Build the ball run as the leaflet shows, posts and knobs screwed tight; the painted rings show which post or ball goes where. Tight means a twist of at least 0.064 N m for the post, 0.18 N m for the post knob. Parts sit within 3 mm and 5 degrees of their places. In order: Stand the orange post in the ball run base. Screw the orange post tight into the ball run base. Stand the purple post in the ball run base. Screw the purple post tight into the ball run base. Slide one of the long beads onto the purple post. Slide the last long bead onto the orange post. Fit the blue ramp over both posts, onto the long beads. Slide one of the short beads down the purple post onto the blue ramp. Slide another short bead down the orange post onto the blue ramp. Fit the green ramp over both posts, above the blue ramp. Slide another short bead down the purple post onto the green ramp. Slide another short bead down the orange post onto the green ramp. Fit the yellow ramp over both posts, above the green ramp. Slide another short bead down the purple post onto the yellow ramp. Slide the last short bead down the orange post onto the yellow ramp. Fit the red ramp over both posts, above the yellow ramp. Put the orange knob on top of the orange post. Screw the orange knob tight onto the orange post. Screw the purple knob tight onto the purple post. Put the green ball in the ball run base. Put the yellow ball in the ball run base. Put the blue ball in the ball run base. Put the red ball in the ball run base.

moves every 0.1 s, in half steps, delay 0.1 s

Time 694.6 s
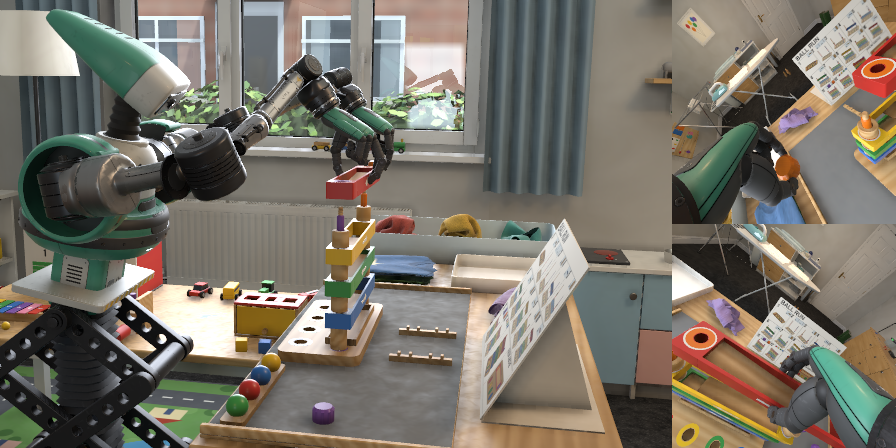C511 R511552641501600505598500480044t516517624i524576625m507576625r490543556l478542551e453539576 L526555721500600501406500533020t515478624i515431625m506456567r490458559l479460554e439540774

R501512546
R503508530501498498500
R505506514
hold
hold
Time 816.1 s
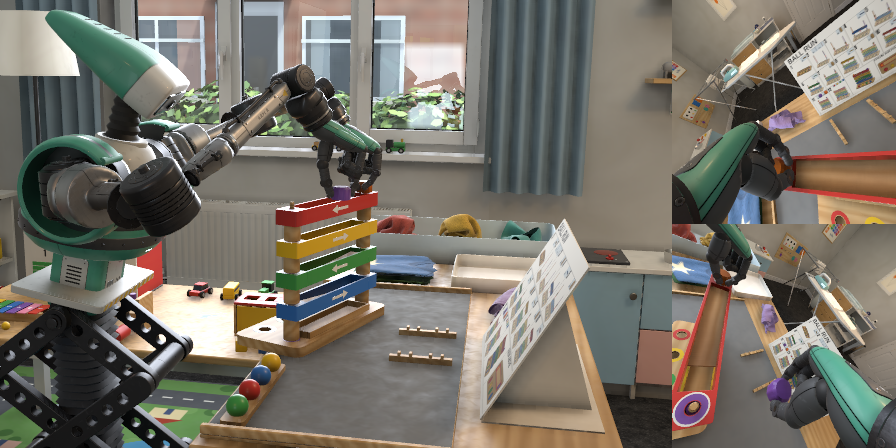C511 R504555616500600500590500544015t515525624i515567625m507545563r490543556l478542551e437549551 L517563684500600500400500507000t514464624i523450621m506456570r490458562l479459555e452532762

Li501503499
Lt484507500i508487505
Lt482510500i510483505
Lt485508499i509485504
Lt496505498i500490500
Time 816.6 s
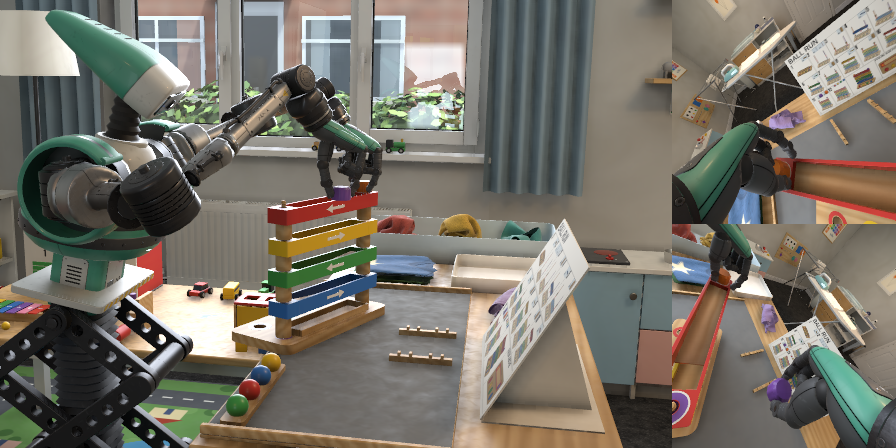C511 R504556616500600500590500544015t515525624i515567625m507545563r490543556l478542551e437549551 L517563685500600501400500507015t498476625i533436625m506456570r490458562l479459555e452532762

L505504504t508505499i490491500
Lt516505499i483492500
Lt517503499i485496500
Lt510497499i491504499
Lt504487498i498513498
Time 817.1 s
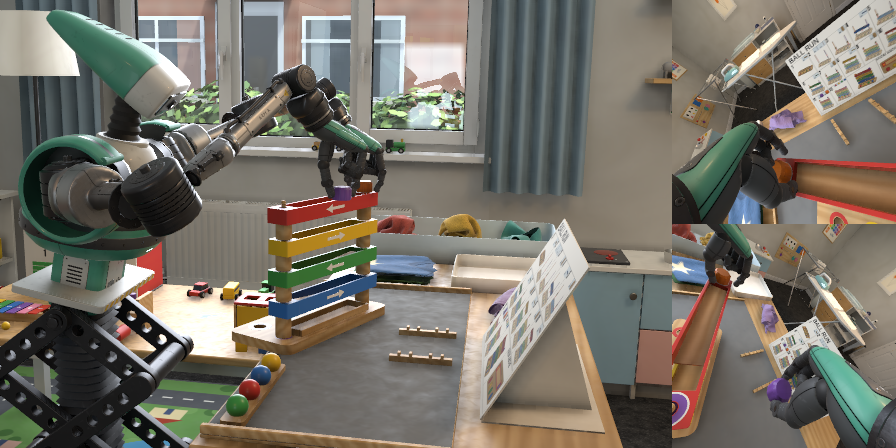C511 R504556616500600500590500544015t515525624i515567625m507545563r490543556l478542551e437549551 L518563685500600501400500507023t516480624i515427625m506456570r490458562l479459555e452532762

Lt501481496i502519496
Lt497484496i503517496
hold
Lt495495499i502506498
Lt495495499i502502499
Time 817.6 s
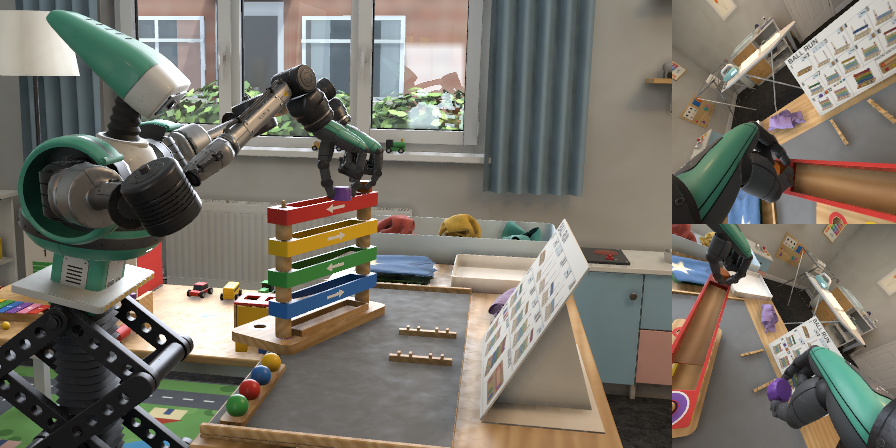C511 R504556616500600500590500544015t515525624i515567625m507545563r490543556l478542551e437549551 L517563684500600501400500507000t516463621i518447621m506456570r490458562l479459555e452532762

Lt494494499i503501499
Lt494493499i504501500
Lt493492499i504502500
Lt493491499i503503500
Li502503500
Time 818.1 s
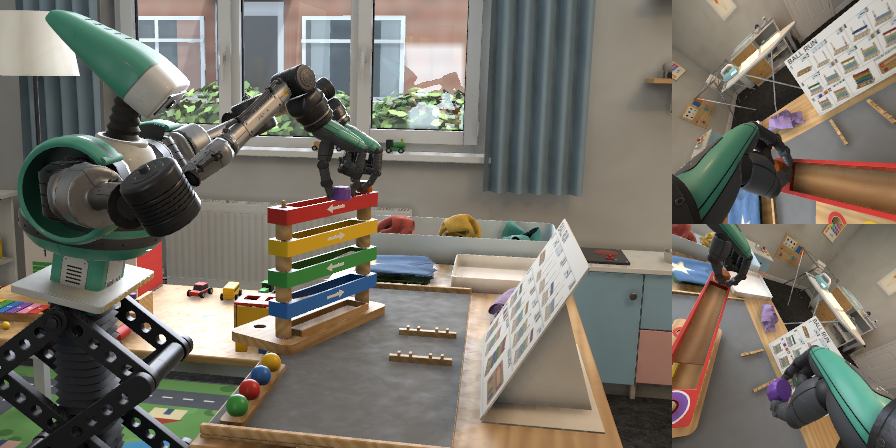C511 R504555616500600500590500544015t515525624i515567625m507545563r490543556l478542551e437549551 L517563684500600500400500507000t514461623i523450620m506456570r490458562l479459555e452532761

Lt485509501i508487505
Lt483511501i510484505
Lt482512500i509486503
Lt488510499i502492501
L504504508t502506498i493492500
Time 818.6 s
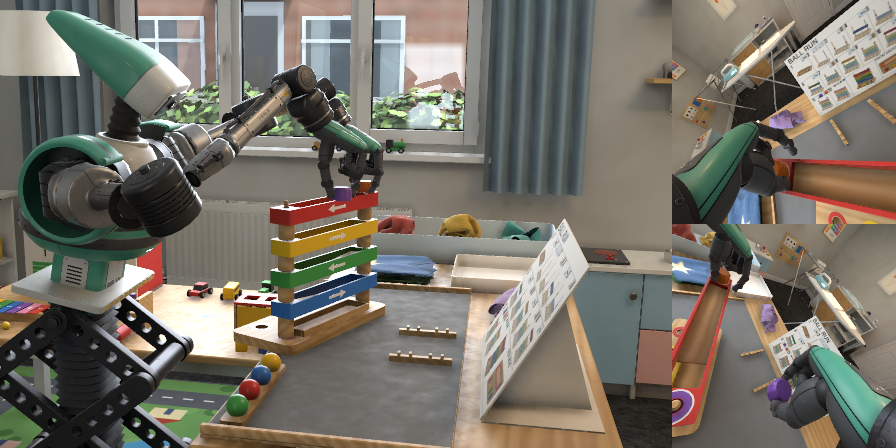C511 R504556616500600500590500544015t515525624i515567625m507545563r490543556l478542551e437549551 L517563685500600501400500507016t499476625i534434625m506456570r490458562l479459555e452532762

Lt513506499i485492500
Lt517505500i482494500
Lt512501500i488500500
Lt506491498i496509498
Lt502483496i501518496
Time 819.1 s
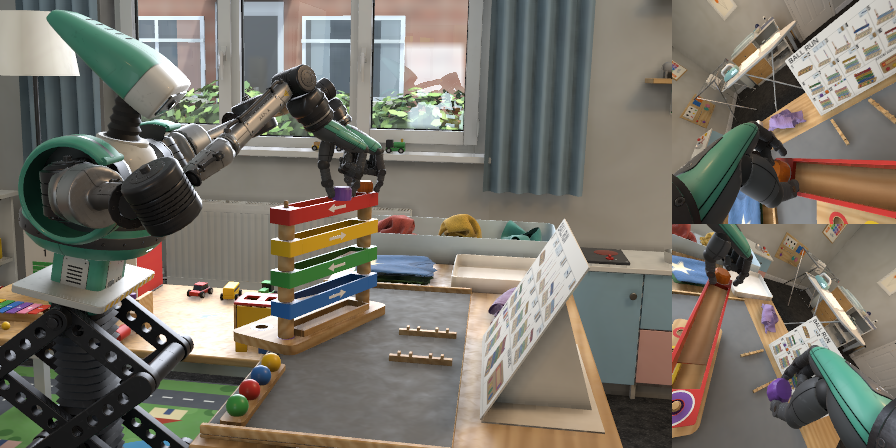C511 R504556616500600500590500544015t515525624i515567625m507545563r490543556l478542551e437549551 L518563685500600501400500507023t516480624i514427625m506456570r490458562l479459555e452532762

Lt501481496i502519496
Lt496488497i502513497
Li502507498
Lt495497499i503503498
Lt495496499i503501499
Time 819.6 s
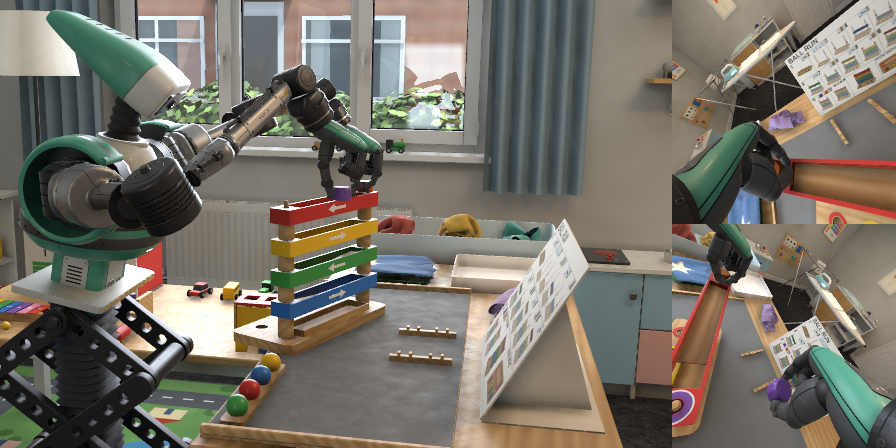C511 R504556616500600500590500544015t515525624i515567625m507545563r490543556l478542551e437549551 L517563684500600501400500507000t515462620i518448621m506456570r490458562l479459555e452532762

Lt494495500i503501500
Lt493494500i503502500
Lt493493500i503503500
Lt494493499i503504500
Lt494493499
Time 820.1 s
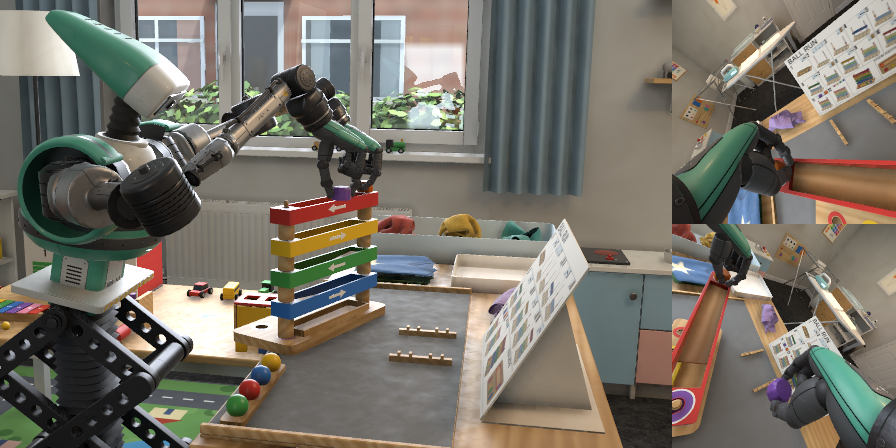C511 R504555616500600500590500544015t515525624i515567625m507545563r490543556l478542551e437549551 L517563684500600500400500507000t513459623i523450621m506456570r490458562l479459555e452532762

Lt484512501i509486504
Lt482514501i510483504
Lt484514500i507485503
Lt493513499i498490501
L504504508t508508498i488491500
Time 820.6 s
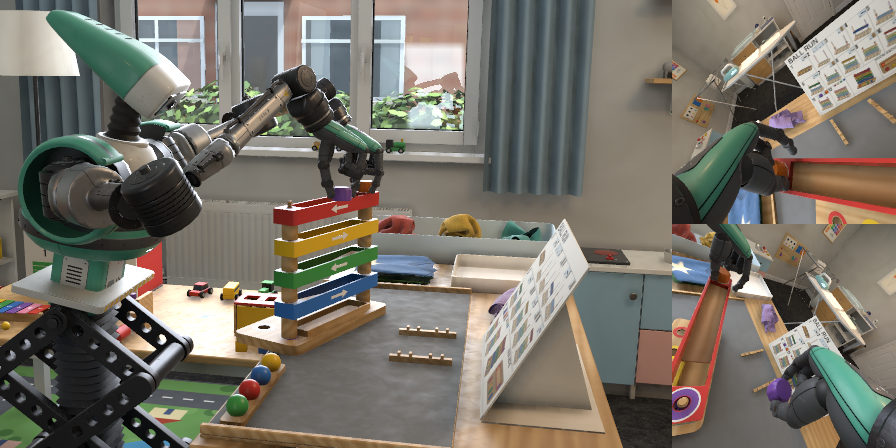C511 R504556616500600500590500544015t515525624i515567625m507545563r490543556l478542551e437549551 L518563684500600501400500507014t499474625i533434625m506456570r490458562l479459555e452532762

Lt516506499i483493500
Lt515503499i486497500
Lt508496499i493505499
Lt503486498i499515498
Lt501481496i502520496
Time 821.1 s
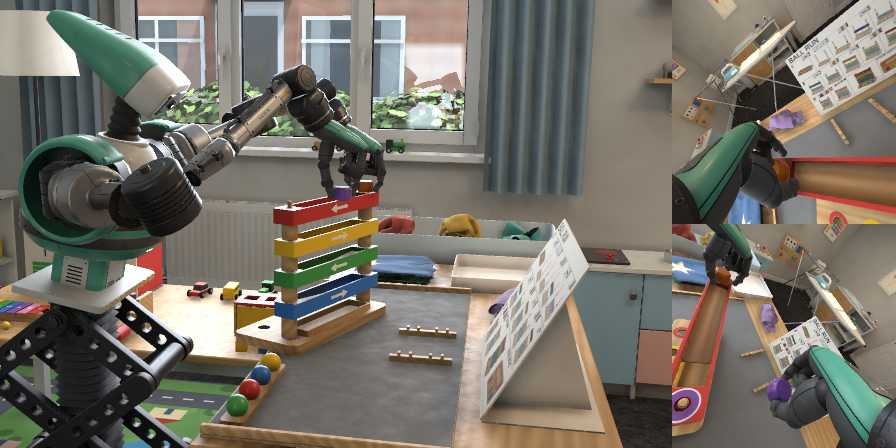C511 R504556616500600500590500544015t515525624i515567625m507545563r490543556l478542551e437549551 L518563685500600501400500507020t516477623i515430625m506456570r490458562l479459555e452532762

Lt497485497i503516496
hold
Lt496497500i501503499
Li501501499
Lt496497499i502501500
Lt496496499
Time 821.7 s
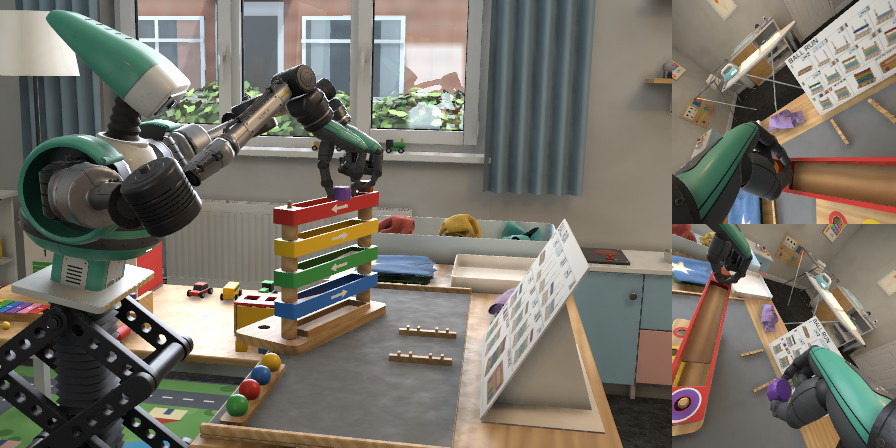C511 R504556616500600500590500544015t515525624i515567625m507545563r490543556l478542551e437549551 L517563685500600501400500507000t514461621i518448621m506456570r490458562l479459555e452532762

Li502501500
Lt495495499i502501499
Li502502499
Lt498499500i501498501
Lt495508501i503490503
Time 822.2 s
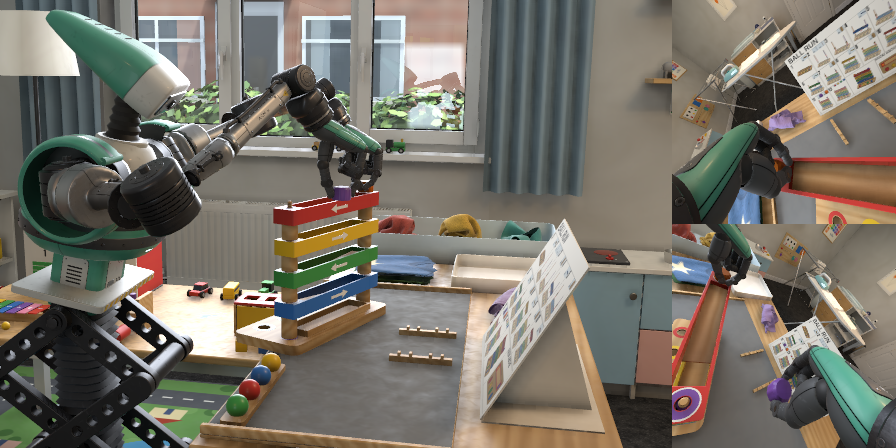C511 R504555616500600500590500544015t515525624i515567625m507545563r490543556l478542551e437549551 L517563684500600501400500507000t513460622i522449620m506456570r490458562l479459555e452532762

Lt491517502i505482504
Lt490517502i504483503
Lt495512501i500489502
Lt504507500i494494501
Lt509504500i491497500
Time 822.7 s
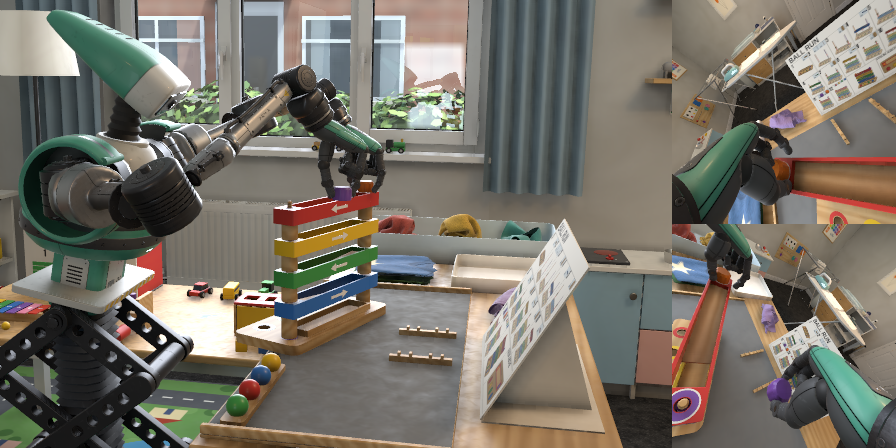C511 R504556616500600500590500544015t515525624i515567625m507545563r490543556l478542551e437549551 L518563685500600501400500507020t504477624i526429625m506456570r490458562l479459555e452532762

Lt509503500i492498500
Lt499499500i501500500m500500501
Lt502500500i498499500m500501504r500500502l500500502
Lt502500500
Li496499500r500501504l500501503
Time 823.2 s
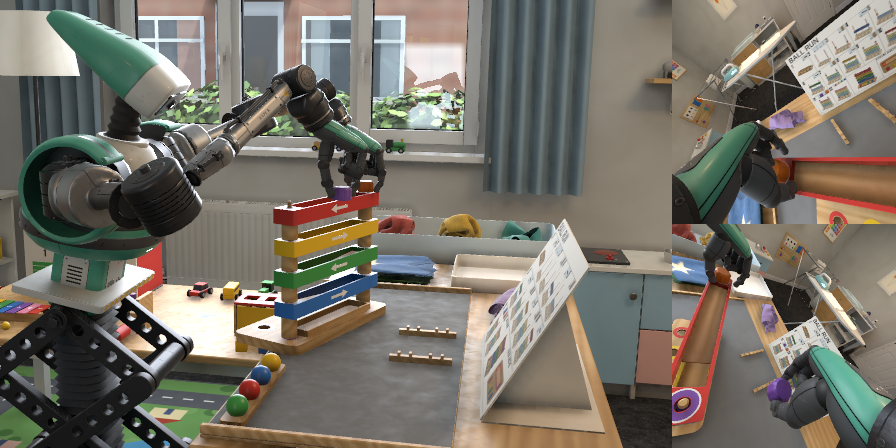C511 R504556616500600500590500544015t515525624i515567625m507545563r490543556l478542551e437549551 L518563685500600501400500507024t511480624i519426625m506456572r490458563l479459556e452532762

R503500502 L502498501l500502503
R503496502 L503492500
R502490501 L503480500
R502488501 L504472498
R502486501 L502468497
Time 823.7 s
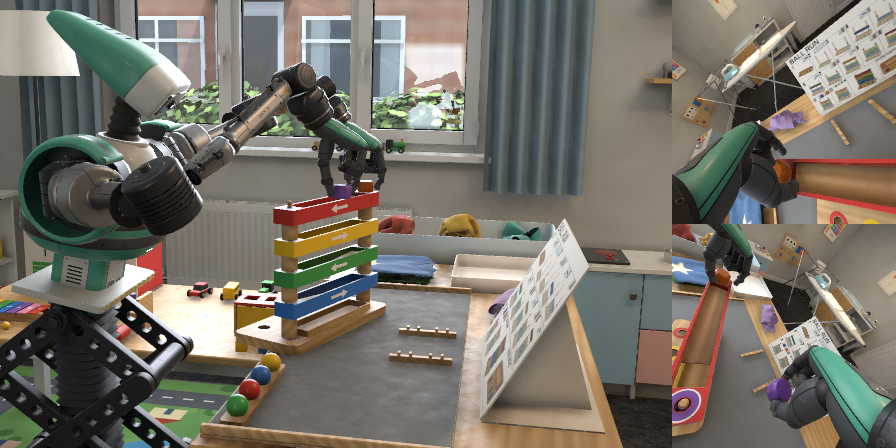C511 R504554616500600500590500544015t515525624i515567625m507545563r490543556l478542551e437548551 L518561685500600501400500507025t514481624i515425625m506457574r490459566l479461560e452531761

R502486504 L504470498
R502488504 L503478500
R505494504 L503486502
R506498502 L503494502
hold
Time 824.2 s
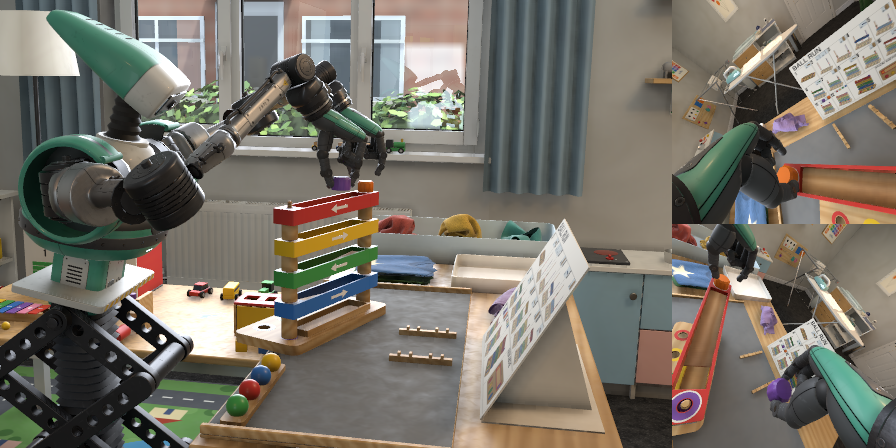C511 R504551616500600500590500544015t515525624i515567625m507545563r490543556l478542551e438546552 L518554684500600501400500507025t514481624i515425625m506457574r490459566l479461560e453529759

hold
hold
L496502502500504500500t500495500i500506500
L488502503500510500500t500489500i500511500e492492504
L475500504500520500500t500489500i500512500e485496514
L466496505500528500500t500489500i501512500e483502520
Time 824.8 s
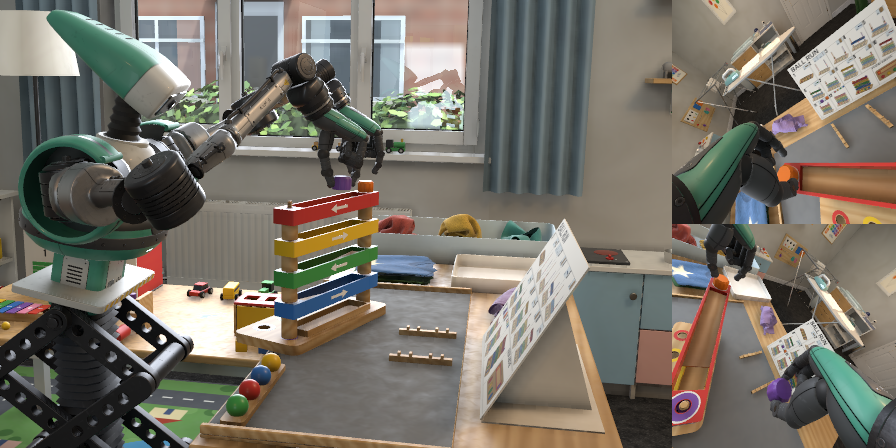C511 R504551616500600500590500544015t515525624i515567625m507545563r490543556l478542551e438546552 L516553684500600501401500510018t515476624i515430626m506457574r490459566l479461560e452529760

L461494506500534500500t501492500i501506500e482506521
L458494506500534500500t501497500i501505500
L458494506500536500500t500499500i500501500
L459490505500536500500t500497499i500506498m500500499r500500499l500499499
L459492505500536500500t500499500i500501500m500499500
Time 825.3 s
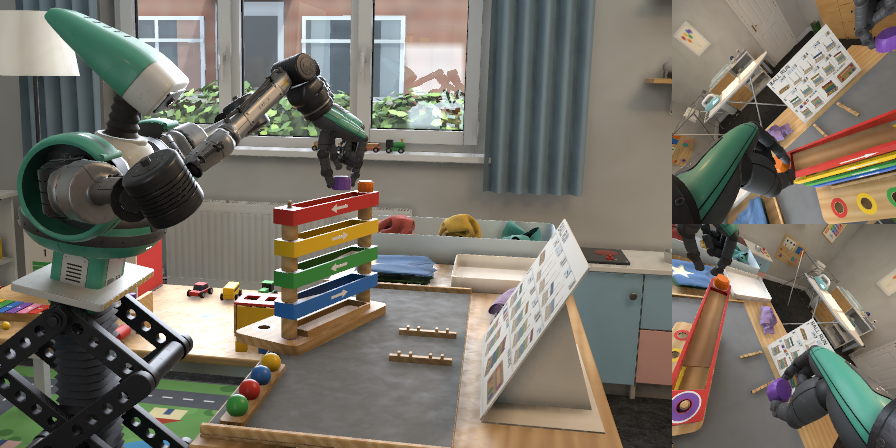C511 R504551616500600500590500544015t515525624i515567625m507545563r490543556l478542551e438546552 L505551685502600501408501538001t515466624i516442626m506457574r490459566l479461560e446532767

L458494503499534502500t500498499i500503499
L461504498499534502500t501495498i501505498m500500499r500500498l501500499
L466516492500536500500t500500501i500498500m500500501r500500501l500500501
R503502502 L469522484500536500500m500500501
L470524480502534501500m500500501
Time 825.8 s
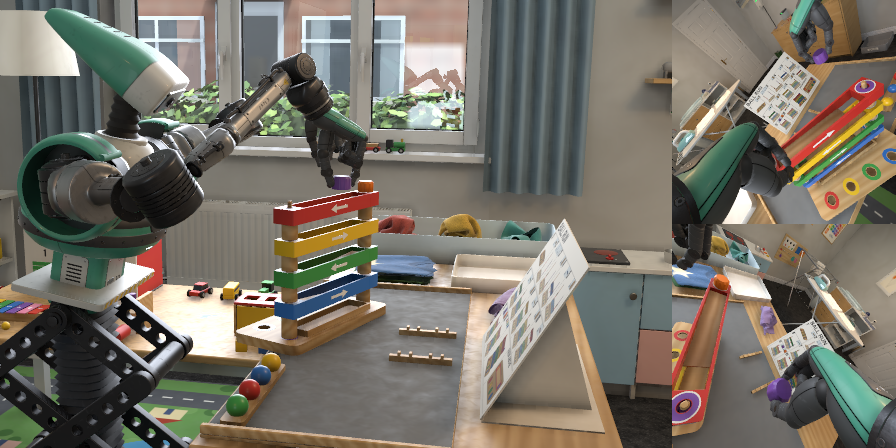C511 R504551616500600500590500544015t515525624i515567625m507545563r490543556l478542551e438546552 L494550684503600500425502566000t516462623i517447624m506456574r490459565l479461559e441536772

L472526481502534501500
L472524484500536500500
L472524484499536502500e501498498
Rt499509498i502491498 L473524482499534502500
L472526481500534500500
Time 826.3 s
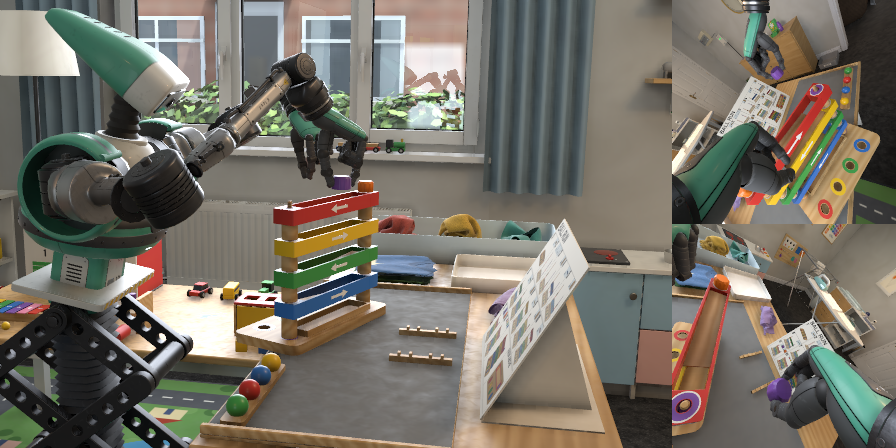C511 R504551616500600500590500544015t515525624i515567625m507545563r490543556l478542551e438547552 L485557678503600500452501588000t515464625i516443625m506456575r490459566l478460560e441539773

L472526481500536500500
L469528482500536500500
L469528482500534500500
L472526481500534500500
Rt502508498 L473526482500536500500
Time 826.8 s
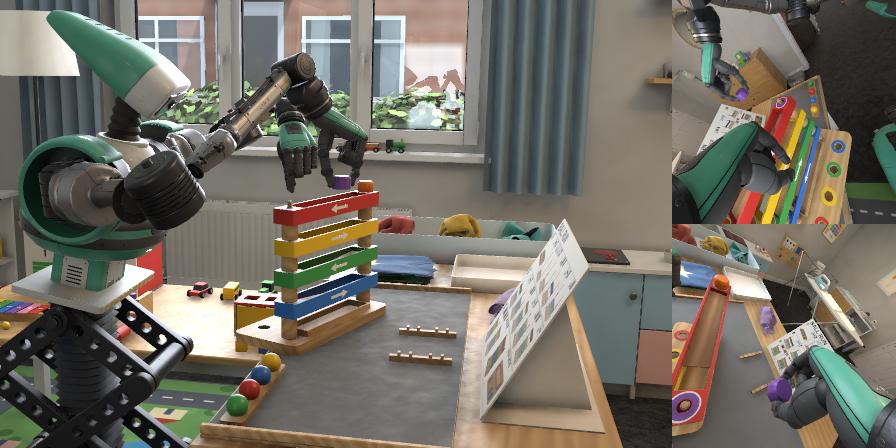C511 R504551616500600500590500544015t513525624i516567626m507545563r490543556l478542551e438546552 L476563673504600500483501598000t515464625i516443625m506456575r490459566l478460560e443541772

L473526482500536500500
L473524482500532500500
L484514491499520502500
L496506499
hold
